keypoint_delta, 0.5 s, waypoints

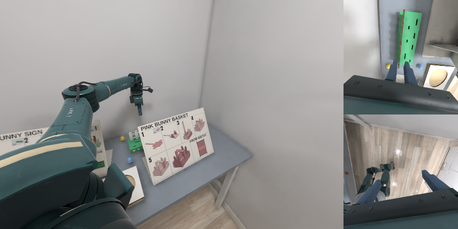R 458 171 -167, 0 100 0, 75 0 -66, 110. L -201 353 639, 0 100 0, 33 0 -95, 18. Base. Head 41 30. Camera 589, 0 50 87, 100 0 0

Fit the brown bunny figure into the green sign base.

R500500500 L473398487492500497503500500 B500500500 E499500
